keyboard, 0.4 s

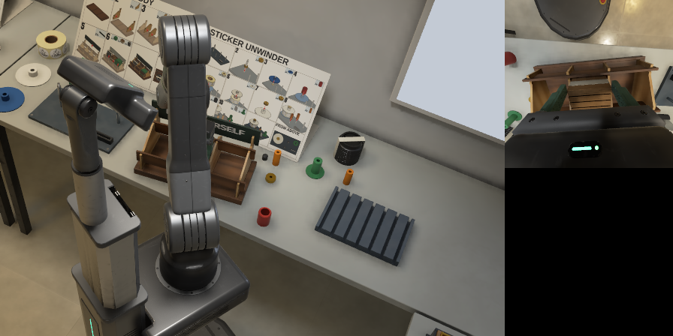R -23 1360 1207, 0 100 0, -96 0 28, 86. Base. Camera 1507, 8 76 65, 99 -11 0

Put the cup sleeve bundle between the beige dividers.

> f41 x10
